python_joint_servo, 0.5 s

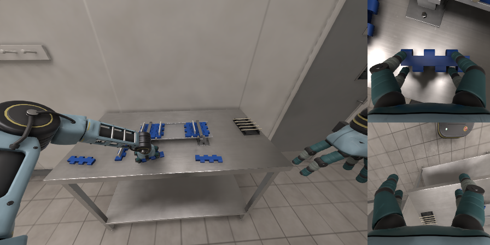R joints 112 75 -86 109 -76 112 127, 403 -350 278, 0 0 -100, 0 100 0, 112, tips 19 -66 131, 19 66 131, -19 66 131, -19 -66 131. L joints -66 146 34 96 -106 46 8, 574 280 27, 40 21 -89, 47 -88 0, 84, tips 19 51 131, 19 -50 131, -19 -51 132, -19 50 131. Torso joints 755. Base. Camera 142 12 573, 82 12 -56, 14 -99 0
right.servo_j([1.947, 1.316, -1.495, 1.904, -1.325, 1.950, 2.210])
right.gripper.move(0.112)
right.move_thumb(0.019, -0.066, 0.131)
right.move_index(0.019, 0.066, 0.131)
right.move_middle(-0.019, 0.066, 0.131)
right.move_ring(-0.019, -0.066, 0.131)
left.servo_j([-1.155, 2.543, 0.598, 1.677, -1.858, 0.805, 0.134])
left.gripper.move(0.084)
left.move_thumb(0.019, 0.051, 0.131)
left.move_index(0.019, -0.050, 0.131)
left.move_middle(-0.019, -0.051, 0.132)
left.move_ring(-0.019, 0.050, 0.131)
torso.move(0.755)
base.move(0.000, 0.000, 0.000)

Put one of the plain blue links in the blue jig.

right.servo_j([1.949, 1.314, -1.494, 1.902, -1.324, 1.953, 2.210])
left.servo_j([-1.154, 2.554, 0.577, 1.671, -1.858, 0.783, 0.143])
left.gripper.move(0.085)
left.move_thumb(0.019, 0.050, 0.130)
left.move_middle(-0.019, -0.050, 0.131)
torso.move(0.754)
